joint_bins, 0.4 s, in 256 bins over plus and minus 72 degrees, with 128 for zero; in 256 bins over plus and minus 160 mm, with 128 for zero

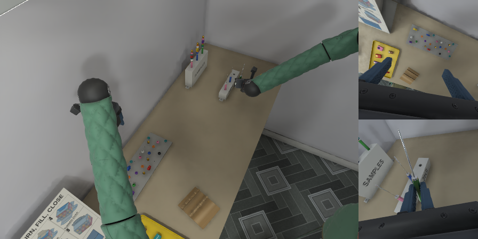R joints 44 93 -85 106 11 -64 -48, 534 -868 128, 35 -76 -55, -93 -34 -14, 11. L joints 71 0 -51 70 56 -116 55, 888 -150 422, 0 0 -100, 0 -100 0, 110. Torso joints 834. Base. Camera 501 206 1123, 22 -56 -80, -94 -33 -2

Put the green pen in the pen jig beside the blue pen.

122 130 125 112 94 152 137 19 128 128 128 128 128 128 128 255 128 128 128 128
